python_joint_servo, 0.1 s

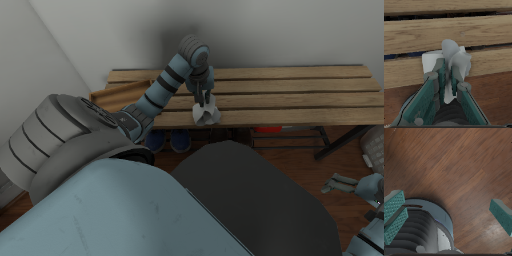R joints 32 0 83 0 -115 0, 454 -212 490, 0 0 -100, 0 -100 0, 120. L joints 20 27 108 31 -114 51, 420 316 541, 21 -3 -98, 64 -75 16, 8. Torso joints 13. Camera 82 47 1079, 36 35 -86, 69 -72 -1
right.servo_j([0.556, -0.001, 1.453, -0.002, -1.999, -0.001])
right.gripper.move(0.120)
left.servo_j([0.357, 0.470, 1.885, 0.548, -1.981, 0.891])
left.gripper.move(0.008)
torso.move(0.013)

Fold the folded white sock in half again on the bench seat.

right.servo_j([0.556, 0.000, 1.452, -0.001, -1.999, 0.000])
left.servo_j([0.353, 0.469, 1.891, 0.544, -1.979, 0.891])
left.gripper.move(0.006)
